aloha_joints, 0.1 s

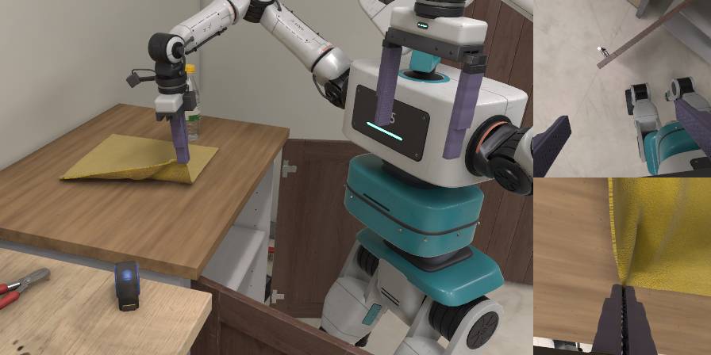R joints -35 131 27 98 -55 80 -116, 417 -362 980, -14 1 -99, -63 -77 9, 3. L joints 148 46 -96 101 139 -115 65, 299 214 1231, 0 0 -100, 0 -100 0, 128. Torso joints 330. Camera 872 730 1492, -48 -76 -43, -86 51 6
[2.576, 0.796, -1.668, 1.763, 2.430, -2.011, 1.134, 1.00, -0.605, 2.282, 0.469, 1.714, -0.954, 1.393, -2.028, 0.02, 0.330]

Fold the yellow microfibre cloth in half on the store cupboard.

[2.576, 0.797, -1.668, 1.764, 2.429, -2.011, 1.134, 1.00, -0.486, 2.229, 0.412, 1.728, -0.969, 1.527, -2.056, 0.00, 0.330]
